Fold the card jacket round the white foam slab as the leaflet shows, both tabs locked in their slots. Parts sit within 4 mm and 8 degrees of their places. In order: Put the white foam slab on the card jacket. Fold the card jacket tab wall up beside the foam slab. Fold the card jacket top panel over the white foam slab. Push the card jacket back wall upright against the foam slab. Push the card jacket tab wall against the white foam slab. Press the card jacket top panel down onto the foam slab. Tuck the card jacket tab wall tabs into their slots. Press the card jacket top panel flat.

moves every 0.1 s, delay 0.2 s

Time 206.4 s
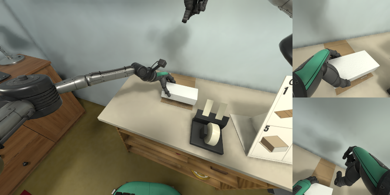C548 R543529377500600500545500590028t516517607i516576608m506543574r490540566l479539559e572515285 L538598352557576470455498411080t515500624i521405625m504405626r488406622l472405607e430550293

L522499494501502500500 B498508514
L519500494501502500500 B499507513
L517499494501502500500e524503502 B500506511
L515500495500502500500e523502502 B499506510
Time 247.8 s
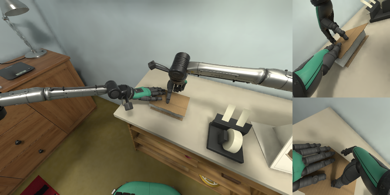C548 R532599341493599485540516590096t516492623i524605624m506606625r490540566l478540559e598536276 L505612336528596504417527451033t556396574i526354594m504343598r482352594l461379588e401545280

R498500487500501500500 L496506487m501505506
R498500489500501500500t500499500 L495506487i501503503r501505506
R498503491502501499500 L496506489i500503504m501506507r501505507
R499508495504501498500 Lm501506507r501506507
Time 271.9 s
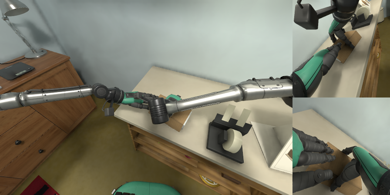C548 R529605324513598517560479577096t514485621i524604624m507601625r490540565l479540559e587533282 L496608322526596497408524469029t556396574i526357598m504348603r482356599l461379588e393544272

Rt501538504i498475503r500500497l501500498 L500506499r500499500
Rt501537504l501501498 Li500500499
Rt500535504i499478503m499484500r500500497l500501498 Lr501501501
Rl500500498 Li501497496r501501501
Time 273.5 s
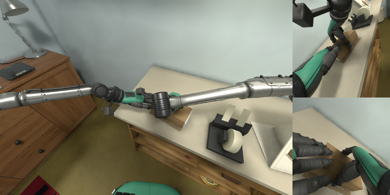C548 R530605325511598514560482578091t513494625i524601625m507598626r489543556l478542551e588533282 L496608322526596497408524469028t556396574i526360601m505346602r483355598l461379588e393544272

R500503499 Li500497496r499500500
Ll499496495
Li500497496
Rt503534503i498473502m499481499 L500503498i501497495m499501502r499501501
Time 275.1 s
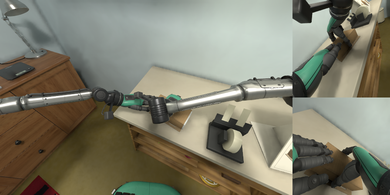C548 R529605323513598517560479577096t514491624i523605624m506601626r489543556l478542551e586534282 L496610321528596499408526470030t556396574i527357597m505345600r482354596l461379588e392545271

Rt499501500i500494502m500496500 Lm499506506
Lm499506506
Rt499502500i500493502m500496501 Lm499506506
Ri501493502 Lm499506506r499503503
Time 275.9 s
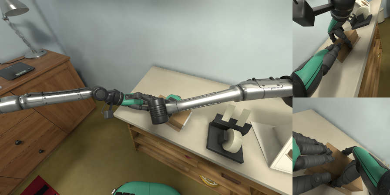C548 R529605323513598517560478577094t513491623i524602625m506599627r489543556l478542551e586534283 L496609321528596499408526470029t556396574i527357597m504349603r482357599l461379588e392545271

Rt500504501i500492502 L499501498m499502503r500501501
Rt500506501 L499500499m499501502
L499500499
Rt500506501 Lm500501500r500499499
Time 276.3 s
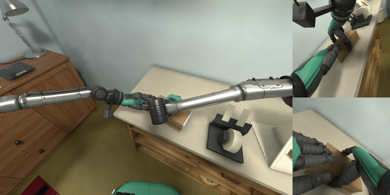C548 R529605323513598517560478577094t514491623i524601626m507598627r489543556l478542551e586534283 L496609321527596498408525470029t556396574i527357597m504349605r482357600l461379588e392545271

Rt500505501 L500503499r500498498
Rt499505501 L500505499m500500499r500498497l500501500
L500508498m499499498
L500510498m499499498l499498497
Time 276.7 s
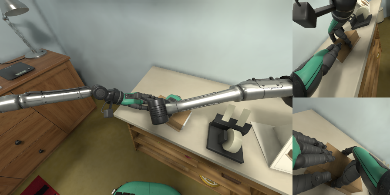C548 R529605323513598517560478577094t514491623i524601626m507598627r489543556l478542551e586534283 L496609321527596498408525470029t556396574i527357597m505349605r482356598l461379588e392545271

Rm500498501 Lm499500498l499496495
Lm498501499r500501501
Ri500492501 Lm498501499
Rm499498500 Lm498501499r500501502
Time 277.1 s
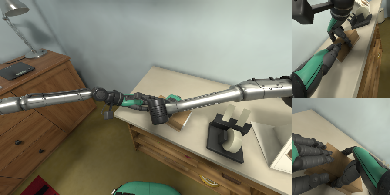C548 R529605323513598517560478577094t513491623i524602626m506598627r489543556l478542551e586534283 L496610321528596499409527470030t556396574i527357597m505347602r482355597l461380589e392546271

Ri500492501 L500506498m498501499
L500508497m498501498e508500509
L500510497m498500498
L500511497m498502499
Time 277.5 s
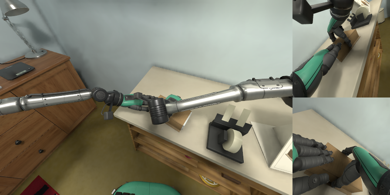C548 R529605323513598517560478577093t513491623i524600625m506598627r489543556l478542551e586534283 L496611321529596499409527469031t556396574i527357597m505345600r482354596l461380589e392546271

Rt500503500i500496502m500500499 L499511497m498503502
Rt500501500m500504500 L499510497m498503503
Ri500496502
Ri500497501m501504500 L500506498i500502503m498504505r500506507
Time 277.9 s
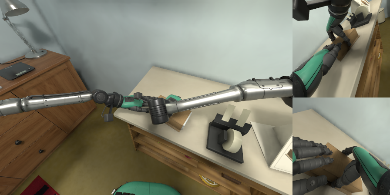C548 R529606323513598517560479577095t513492623i524603625m506600626r489543556l478542551e586534283 L496612321529596500409528470032t556396574i527355595m504343596r482351592l461380588e392546271

Ri500497501 L500503499i500503504m498505506r500506508
R500501499i500497501m500501500 L501501499m498505507r500507509
R500499499498500501500 L501499499m498505507r500508509
R500497500497500502500t500501500i500497501 L501497499m498504506r500506507
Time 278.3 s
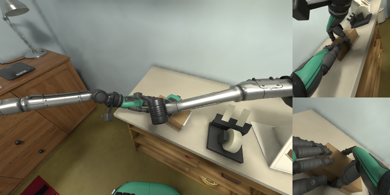C548 R529605323513598517560478577096t514491623i524604625m507603627r489543556l478542551e586533283 L496611321529596499409527469031t556396574i527356597m504345598r482352594l461379588e392546271

R500496500497500502500 L500495499m498504505
R501494500498500502500i500498501 L500492499i500499499m499501502r501506506
R500493499498500502500i500499500 L500491499m499502503
R500495499t501501500 L500494498m501500501r501504504
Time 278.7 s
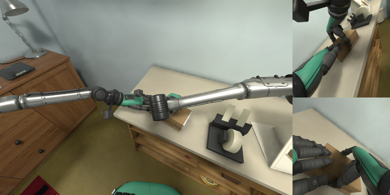C548 R529603323510599514560483578096t513491623i524602625m506603627r489543556l478542551e588532282 L496609321527596498408525469029t556396574i527357598m503348603r482358600l460379588e392544271

Ri500501500 Lm501499499r500497497
Ri500502499 Lr500495495
Ri500503499 Lr500495495
Ri500503499 Lm501499499r500497497
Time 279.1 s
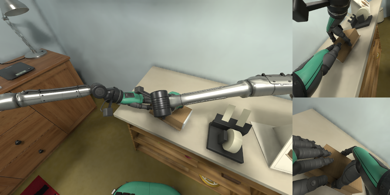C548 R529602323509599513561484578096t514491623i524602625m506603627r489543556l478542551e589532281 L496607321526596497408524469030t556396574i527356597m504347603r483358601l460379588e392543271

hold
Ri500503499
hold
hold
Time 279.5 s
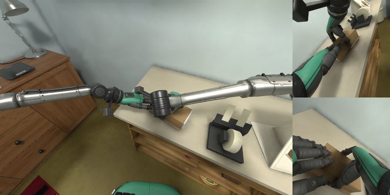C548 R529602323509599513561484578096t514492623i524605625m506603627r489543556l478542551e589532281 L496607321526596497408524469030t556396574i527356597m504346602r483355597l460379588e392543271

Rt500497501m500501500r500499502l500499501
Rt500496500m500501499
Rm500502499r500500503l500499501 Ll500501500
Rr500499504l501498503
Rt501499500m500502499l501499503 Ll500498497
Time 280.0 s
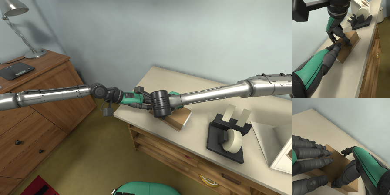C548 R529602323509599513561484578096t514489623i524606624m506604626r490542557l478541552e589532281 L496607321526596497408524469030t556396574i527356597m505346602r483355597l460379588e392543271

Rr501497504l501499506
Rr500498504
R500496498499500500500l501499504 L499496498
R500485498498500501500r500500502l500500502 L497487497
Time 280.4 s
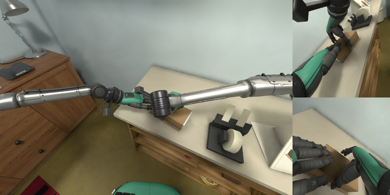C548 R529602323509599513561484578096t515487623i524606624m506606625r490540562l478540557e589532281 L496607321526596497408524469030t556396574i527356597m504346602r483355597l461380589e392543271

R501475497497499503500r500501502l500500501 L491480496
R504470493497498503500 L483479493
R510468488497497502500 L475480490
R517468483497495502500 L468482488
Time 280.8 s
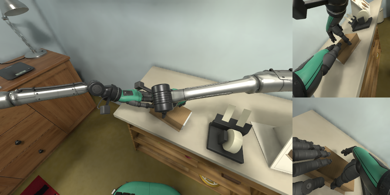C548 R529596323507599510560488579096t515487623i524606624m506606625r490540565l478539559e591529280 L494602320526597497408524469030t556396574i527356597m505346602r483355597l461380589e390542269

R521468480497493502500 L467484488
R523470479497492502500 L470487489499500500500
R522473480497493501500 L478491492
R519478483497494501500 L489496496
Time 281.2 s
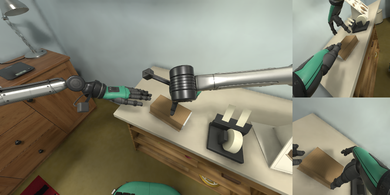C548 R535582317504600506555493583096t515488623i524606624m506606625r490540566l478539559e602522272 L481594317526597498408524469030t556396574i527356597m505346602r483355597l461380589e382539257

R513484488498496500500
R506493494499498500500
hold
hold
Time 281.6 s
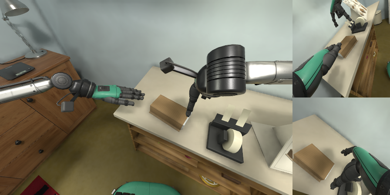C548 R543572310502600503547496588096t515488623i524606624m506606625r490540566l478539559e613519260 L475591315526597497408524469030t556396574i527356597m505346602r483355597l461380588e379538252

hold
hold
hold
hold
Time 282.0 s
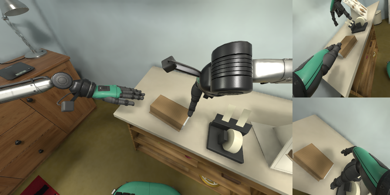C548 R544572310501600503546497588096t515488623i524606624m506606625r490540566l478539559e613519260 L476592315526597497408524469030t556396574i527356597m505346602r483355597l461379588e379538252

hold
hold
hold
hold
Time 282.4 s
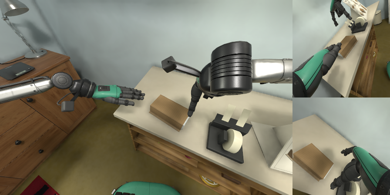C548 R544572310502600503547497588096t515488623i524606624m506606625r490540566l478539559e613519260 L476592315526597497408524469030t556396574i527356597m505346602r483355597l461379588e379538252

hold
hold
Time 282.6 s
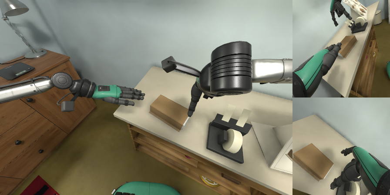C548 R544572310502600503547497588096t515488623i524606624m506606625r490540566l478539559e613519260 L476592315526597497408524469030t556396574i527356597m505346602r483355597l461379588e379538252

hold
hold
hold
hold
hold
hold
hold
Ll500501500
hold
Ll500501500
Ll499496495
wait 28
Ll500501500
hold
Ll499498497
Ll499496495
hold
hold
hold
hold
hold
hold
hold
hold
hold
hold
hold
hold
hold
hold
hold
hold
hold
hold
hold
hold
hold
hold
hold
hold
hold
hold
Ll500501500
hold
Ll500498497
Ll499496495
hold
hold
hold
hold
hold
hold
hold
hold
hold
hold
hold
hold
hold
hold
hold
hold
hold
hold
hold
hold
hold
hold
hold
hold
hold
hold
Ll500501500
Ll500498497
hold
hold
hold
hold
hold
hold
hold
hold
hold
hold
hold
hold
hold
hold
hold
hold
hold
hold
hold
Ll500501501
Ll499498497
hold
hold
hold
hold
hold
hold
hold
hold
hold
hold
hold
hold
hold
hold
hold
Ll500501501
Ll500498497
done
